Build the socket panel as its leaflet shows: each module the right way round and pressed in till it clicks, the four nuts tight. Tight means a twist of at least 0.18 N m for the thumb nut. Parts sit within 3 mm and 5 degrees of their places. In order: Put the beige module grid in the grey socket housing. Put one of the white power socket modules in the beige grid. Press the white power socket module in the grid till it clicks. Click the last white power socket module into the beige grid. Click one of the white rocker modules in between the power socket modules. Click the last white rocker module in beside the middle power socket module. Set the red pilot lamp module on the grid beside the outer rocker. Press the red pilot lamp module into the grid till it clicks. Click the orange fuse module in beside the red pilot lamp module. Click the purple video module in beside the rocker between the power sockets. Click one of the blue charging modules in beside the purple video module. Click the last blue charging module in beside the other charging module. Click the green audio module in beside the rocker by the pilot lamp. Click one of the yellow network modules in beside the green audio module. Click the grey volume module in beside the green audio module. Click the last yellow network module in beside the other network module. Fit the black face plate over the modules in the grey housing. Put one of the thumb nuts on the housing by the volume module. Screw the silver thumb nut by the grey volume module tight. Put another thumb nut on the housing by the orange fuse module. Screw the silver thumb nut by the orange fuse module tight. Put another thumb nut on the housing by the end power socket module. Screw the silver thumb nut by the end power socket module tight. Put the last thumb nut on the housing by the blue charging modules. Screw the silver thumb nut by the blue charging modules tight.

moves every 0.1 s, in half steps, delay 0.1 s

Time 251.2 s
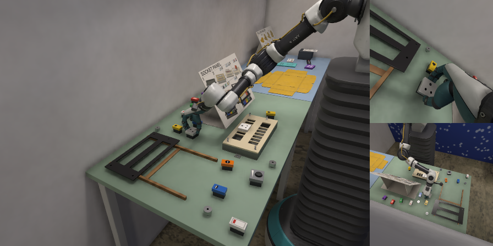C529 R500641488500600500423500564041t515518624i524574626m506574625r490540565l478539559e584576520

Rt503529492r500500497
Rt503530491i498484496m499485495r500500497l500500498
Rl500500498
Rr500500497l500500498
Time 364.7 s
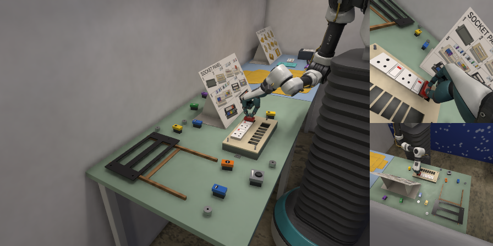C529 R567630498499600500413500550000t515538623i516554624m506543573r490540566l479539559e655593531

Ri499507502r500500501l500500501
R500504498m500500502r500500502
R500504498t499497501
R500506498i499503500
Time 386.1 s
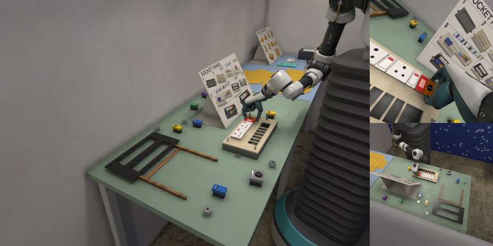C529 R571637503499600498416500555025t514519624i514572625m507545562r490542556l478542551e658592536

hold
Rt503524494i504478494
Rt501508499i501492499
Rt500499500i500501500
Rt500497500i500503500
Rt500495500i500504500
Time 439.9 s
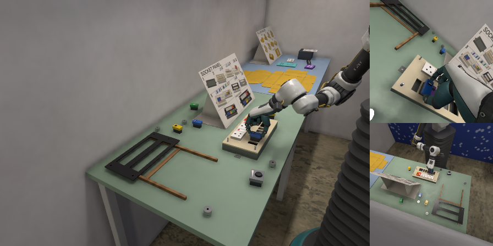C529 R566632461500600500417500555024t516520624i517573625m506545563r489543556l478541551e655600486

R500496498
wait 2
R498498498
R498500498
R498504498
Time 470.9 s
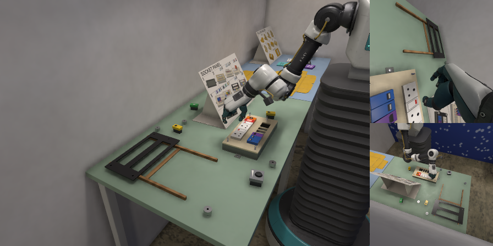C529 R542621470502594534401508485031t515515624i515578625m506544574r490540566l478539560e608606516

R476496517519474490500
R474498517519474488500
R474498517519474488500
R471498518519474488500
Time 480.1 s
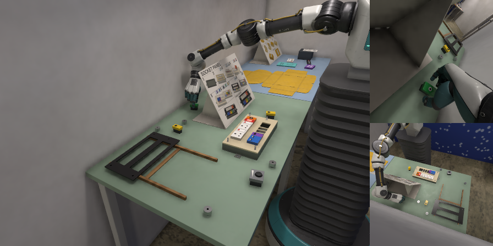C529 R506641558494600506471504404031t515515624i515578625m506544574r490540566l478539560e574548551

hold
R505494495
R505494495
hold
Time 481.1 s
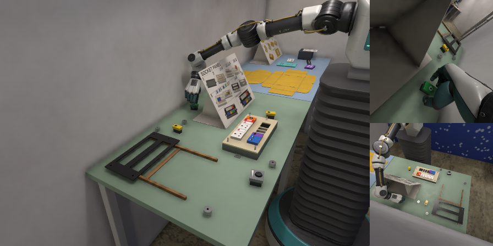C529 R506641558494600505470503405028t515517624i515576625m506544574r490540566l478539560e574549551

Rt500504500i500496500
Ri500496500
Rt500503500i500496500
Rt500503500i500496500
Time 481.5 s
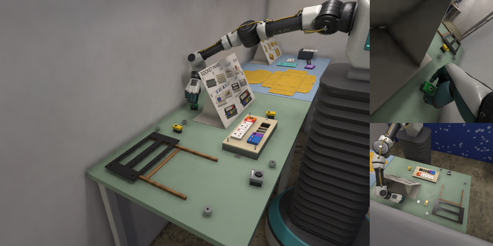C529 R506641558494600505470503405021t515522624i515571625m506544574r490540566l478539560e574549551

Rt500503500i500496500
Rt500503500i500496500
Rt500503500i500496500
Rt500504500i500496500
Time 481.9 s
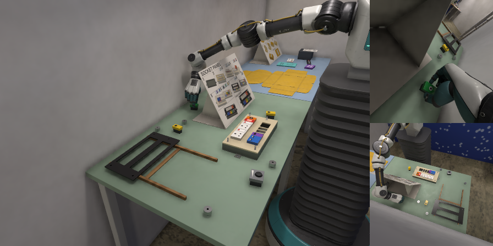C529 R506641558494600505470503405015t515525624i515567625m506544574r490540566l478539560e574549551

Ri500496500
Rt500498500i500498500
Rt500509498i501490497m500500499r500500499l501500499
Rt501521494i503480493m500500497r500500497l501500497
Rt503530489i505474488
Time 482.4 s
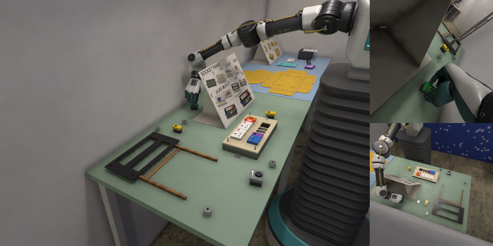C529 R506641558494600505470503405011t515527624i515563625m506544574r490540566l479539560e574549551

Rm500500497r500500497l501500497
Rt503529489i505473488m500500497r500500497l501500497
Rm500500497
Rm500500497r500500497l500500498
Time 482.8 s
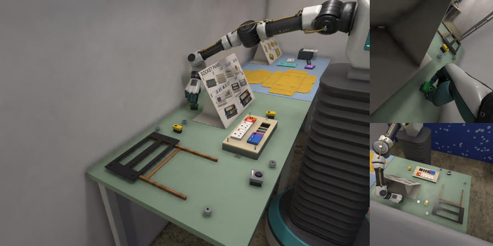C529 R506641558494600505470503405009t515529624i516562625m506544570r490540562l480539556e574549551

Rm500500497r500501497l500500498
hold
Rt504528489m500500497r500501497l500501498
hold
R507490495502498500500m500500497r500501498
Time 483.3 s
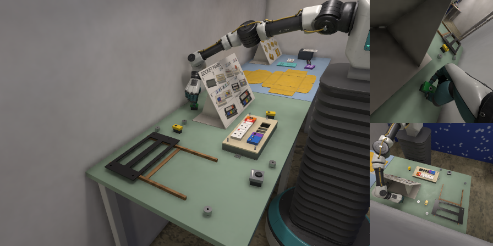C529 R506641558494600505470503405009t515529624i517562625m507544566r490541558l479539553e574549551

R505486495506494499500
R506482493508492500500m500501498r500501499l500501499
R506480493510490500500
R506480491511486498500
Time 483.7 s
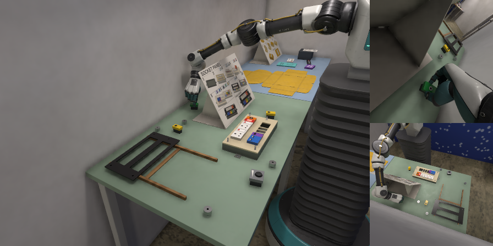C529 R506640558494600508473506404009t515529624i517563625m507544563r490542557l479540552e573547551

R506480489513484497500
R507480485513482497500
R507480485515480497500
R506482483513478497500
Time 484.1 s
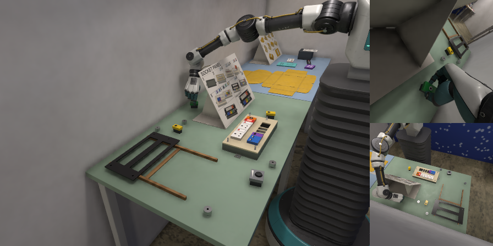C529 R506638557494599515483514402010t515529624i517563625m507545563r490542556l478541551e571542550

R505482479511478498500
R503482478508478500500
R500482480510476502500
R500482480508476502500t505528489r499501499l500501500
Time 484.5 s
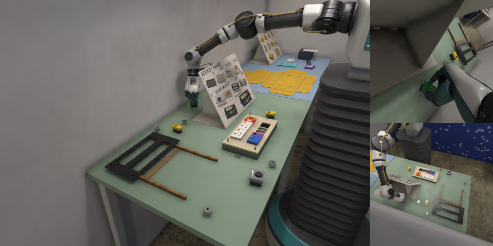C529 R505636554493597521497521402010t515529624i517563625m507545563r490542556l478541551e569539548

R501480478508476502500
R499478477506476501500
R497478479508476502500
R497480479505476503500
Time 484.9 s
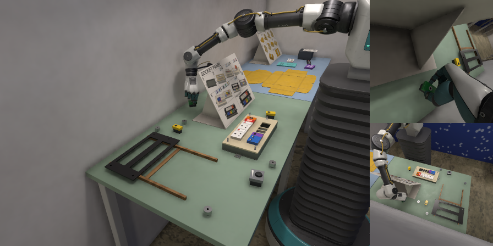C529 R503633551488596525513526404010t517529624i517562625m507545563r490543556l478542551e568536546

R497482479505476503500
R497482479505476505500
R498484481505478505500
R498484483505478505500
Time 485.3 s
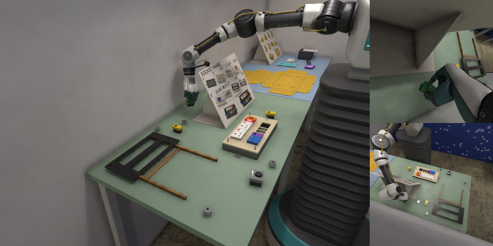C529 R501631547482595526528530409010t517529624i517562625m507545563r489543556l478542551e568536546

R498486483503480505500
R498488483503482505500
R501490486503484505500
R501490488503484505500
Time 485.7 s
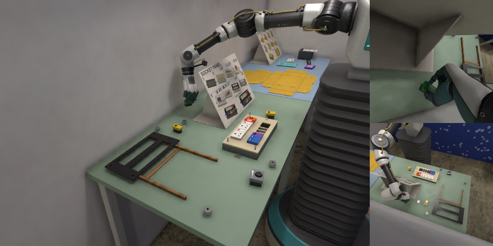C529 R498629544475594525539534414010t517529624i517562625m507545563r489543556l478542551e567537545

R500490490503486505500
R502492490
hold
hold
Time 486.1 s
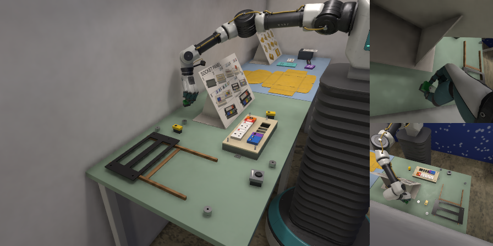C529 R497629542471592525546536419010t517529624i517562625m507545563r489543556l478542551e568537545

hold
R508494500
hold
R508488500
R508476500e503492505
R506458499e507480508
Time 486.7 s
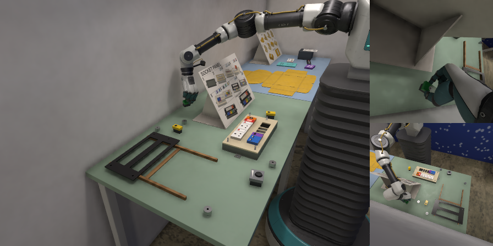C529 R497629542471592524546536419010t517529624i517562625m507545563r489543556l478542551e567537545

R509442498e505458507
R511438498e502448502
R511442498e503454505
R511450498e507468508
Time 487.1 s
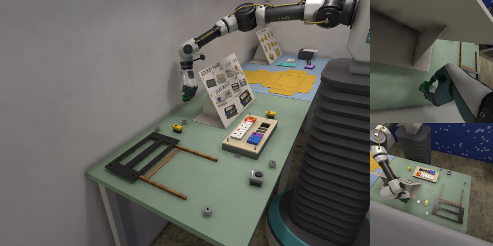C529 R496620542470592525546536419010t517529624i517562625m507545563r489543556l478542551e567528545

R510454500e507472508
R508456500e507474508
R508458500e507476508
R509466498e510494508
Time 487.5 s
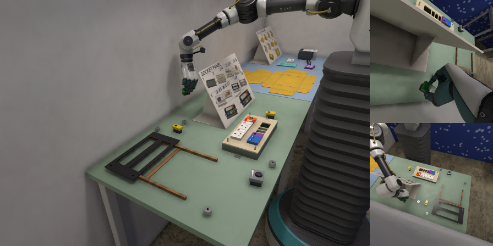C529 R497611542471592524546536419010t517529624i517562625m507545563r489543556l478542551e568521546

hold
hold
hold
hold
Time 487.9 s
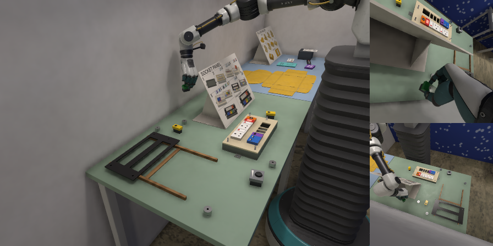C529 R497608542471592525546536419010t517529624i517562625m507545563r489543556l478542551e569519547

hold
R503492495500506502500
R501492488500512502500
R496492483499518504500
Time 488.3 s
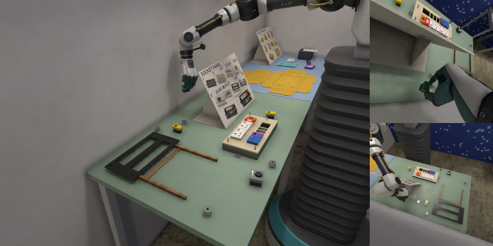C529 R497608542471592525545536418010t517529624i517562625m507545563r489543556l478542551e569519547

R493492478497524503500
R489492475497528503500
R490492471495532503500
R489492467493532503500
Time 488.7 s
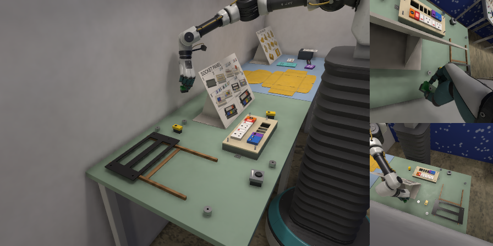C529 R494608539473592528531536412010t517529624i517562625m507545563r489543556l478542551e569520547

R489490467493534503500
R490490463491534502500
R492488461494534501500
R495488458494530501500
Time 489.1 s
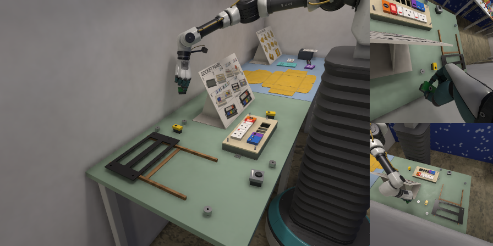C529 R491607533479593529510532406010t517529624i517562625m507545563r489543556l478542551e570522547

R498490454494528499500
R503490449496524499500
R508492444498520500500
R513494441500516500500
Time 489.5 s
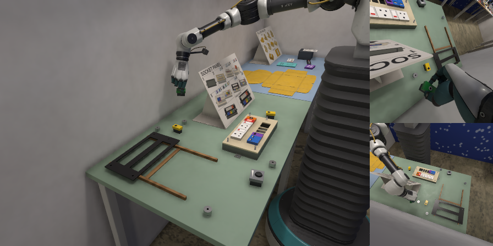C529 R490606524485595529492528404010t517529624i517562625m507545563r489543556l478542551e570524547

R517498440502512502500
R526504440503508503500
R532508439506506501500
R544512442506504501500
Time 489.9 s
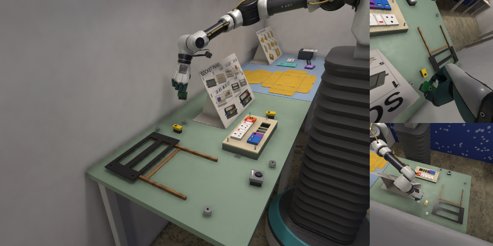C529 R492607513487594531483529406010t517529624i517562625m507545563r489543556l478542551e570525547

R551516444508504502500
R559516447508502502500
R561518446505502503500
R562516450
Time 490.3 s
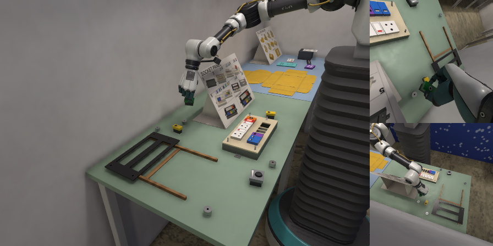C529 R500610502487592536480534408010t517529624i517562625m507545563r489543556l478542551e572528548

R566520453499502504500
R568518454497502505500
R570516452492504507500
R568516452489504506500
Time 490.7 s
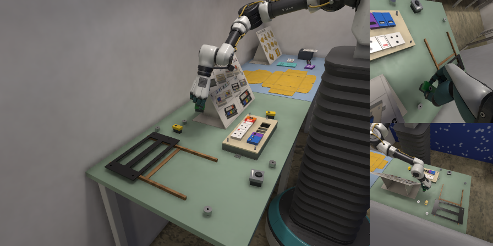C529 R512615492485592537478533408010t517529624i517562625m507545563r489543556l478542551e574530550

R567516455487506503500
R569512456483508502500
R571508456479508502500
R569508458476510499500
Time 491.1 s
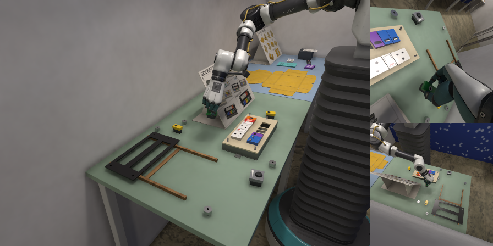C529 R525618483483594530474525407010t517529624i517562625m507545563r489543556l478542551e577533553

R564510461476510497500
R558508468477512495500
R553508475479512493500
R543508483481510494500
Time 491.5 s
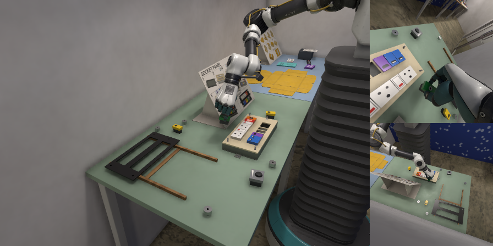C529 R538620475486598515467510406010t517529624i517562625m507545563r489543556l478542551e583538557

R532508487483508494500
R525508491487508495500
R518504492491506496500
R511500494
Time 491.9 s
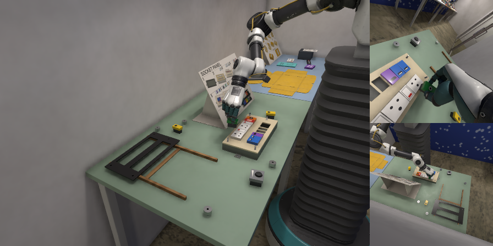C529 R544622472491599505462501408010t517529624i517562625m507545563r489543556l478542551e588542560

hold
hold
hold
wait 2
R500500498
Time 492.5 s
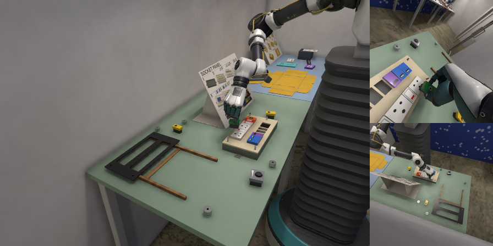C529 R546622472492600503460499408010t517529624i517562625m507545563r489543556l478542551e589543560

hold
hold
hold
B500501499
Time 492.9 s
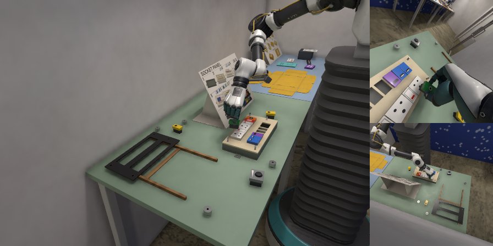C529 R546623472492600503460499408010t517529624i517562625m507545563r489543556l478542551e589544560

B499507493
B498519483
B497533470
B496545460
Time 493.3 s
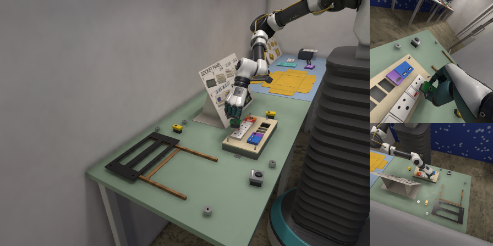C529 R549623474492600503457499409010t517529624i517562625m507545563r489543556l478542551e594544560

B495553453
B495555451
B496553452
B496548457
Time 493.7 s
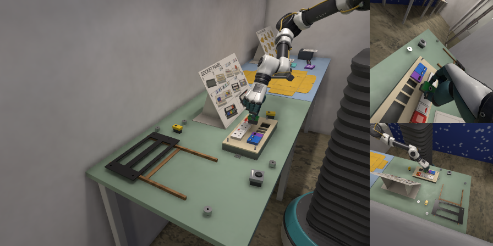C529 R570622479492600504446499416010t517529624i517562625m507545563r489543556l478542551e622544560

B496537466
B497524478
hold
hold
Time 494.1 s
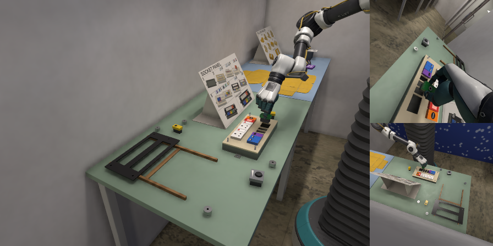C529 R582622481492600505439499421010t517529624i517562625m507545563r489543556l478542551e644544557

hold
hold
hold
hold
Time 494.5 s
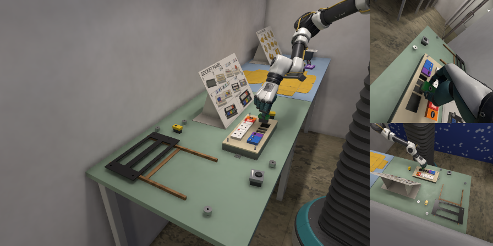C529 R580623482493600504439499421010t517529624i517562625m507545563r489543556l478542551e645544557

hold
hold
hold
R498508500502496500500
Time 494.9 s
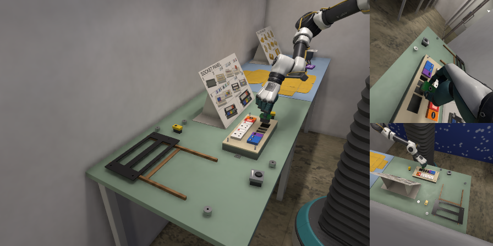C529 R581623482493600505439499421010t517529624i517562625m507545563r489543556l478542551e645544557

R498516498502492500500
R497520495502492502500
R497520495502492502500
R497520497502494500500
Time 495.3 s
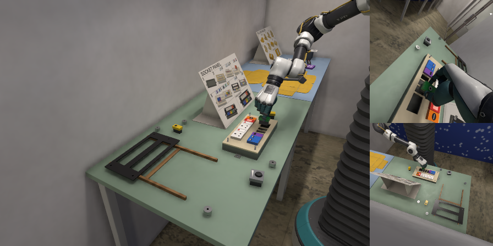C529 R580626482491599505442499418010t517529624i517562625m507545563r489543556l478542551e648549555

R498518498502496500500
R500514498
R500512498
R500508498
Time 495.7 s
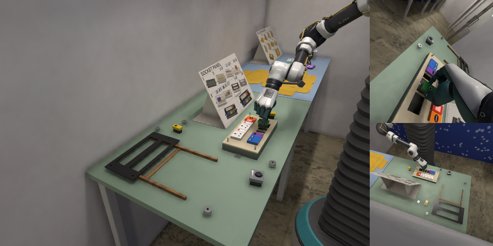C529 R580630482491599506444500417010t517529624i517562625m507545563r489543556l478542551e651555552

R500508498
hold
hold
hold
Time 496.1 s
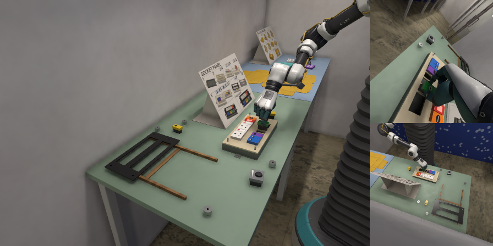C529 R580631482491599506444500417010t517529624i517562625m507545563r489543556l478542551e652558551

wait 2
R503498497
hold
R503500497
hold
R500504498
